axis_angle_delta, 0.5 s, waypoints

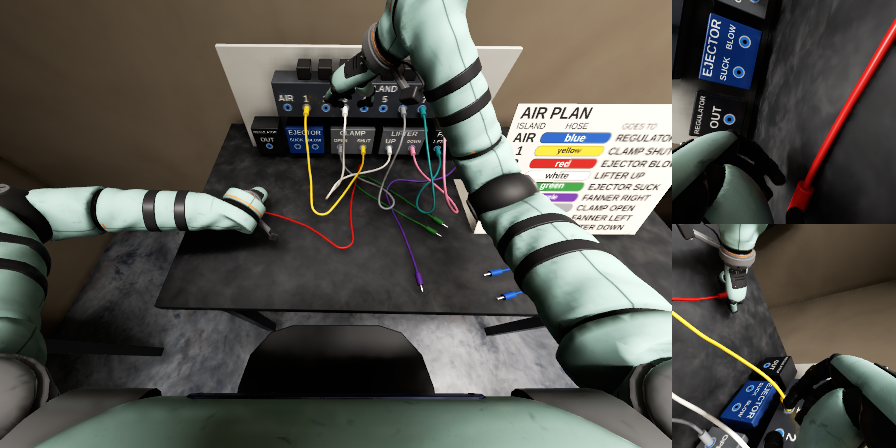R 562 -29 259, 45 -13 -88, 13 99 -8, 14, tips 14 21 90, 14 58 92, 5 36 62. L 483 223 15, 15 43 -89, -97 23 -5, 14, tips 14 -21 91, 14 -58 92, 5 -37 62. Base. Head 0 52. Camera 125 1 519, 52 0 -85, 0 -100 0

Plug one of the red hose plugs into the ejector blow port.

right position: -0.8 1.3 1.1; rotation: 0.95 0.04 -0.32 1.5; thumb: 0.0 0.0 0.0; index: 0.0 0.1 0.0; middle: 0.0 0.0 -0.1
left position: 0.0 0.0 -1.0; rotation: -0.68 0.73 -0.03 0.1; gripper: 1.4; thumb: 0.0 0.0 0.0; index: 0.1 -0.1 0.0; middle: 0.0 0.0 0.0
base: 0.0 0.0 0.0
